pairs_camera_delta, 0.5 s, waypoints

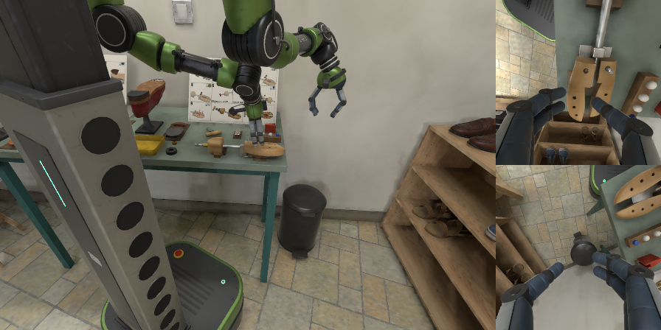R 273 -189 835, -2 83 56, -91 -24 33, 42, tips 0 -30 145, 12 29 146, -12 29 146. L 40 -95 835, 17 83 54, 7 -55 83, 37, tips 0 28 146, 12 -26 147, -12 -27 146. Base. Camera 1265, 2 -83 -56

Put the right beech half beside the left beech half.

R: position x=+0 y=+0 z=+0 rotation rx=+0.0 ry=+0.7 rz=+0.4 grip=-1 thumb thumb_x=+0 thumb_y=+1 thumb_z=+0 index index_x=+0 index_y=-1 index_z=+0 middle middle_x=+0 middle_y=+0 middle_z=+0 | L: position x=-6 y=-4 z=+6 rotation rx=+0.1 ry=-1.0 rz=+1.5 grip=-16 thumb thumb_x=+0 thumb_y=-8 thumb_z=+0 index index_x=+0 index_y=+10 index_z=+0 middle middle_x=+0 middle_y=+8 middle_z=+0 | base forward=+0 left=+0 turn_left=+0.0
